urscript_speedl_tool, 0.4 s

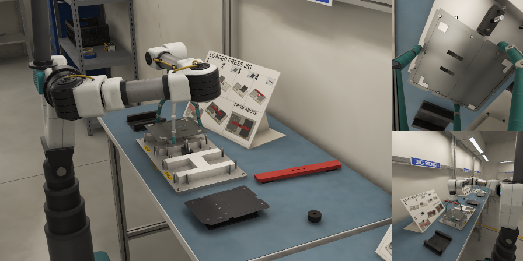R -94 777 1780, -1 100 0, -92 0 -39, 175, tips 0 -91 200, 87 48 197, -87 48 197. Base. Camera 1693, -1 40 92, 100 3 0

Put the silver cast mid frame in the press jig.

speedl(in_tool([-0.001, 0.002, 0.005, 0.00, 0.00, 0.00]), a=5)
rq_move(14)
set_thumb([0.000, 0.000, 0.000])
set_index([-0.001, 0.003, 0.000])
set_middle([0.000, 0.000, 0.000])
set_base([0.000, 0.000, 0.000])
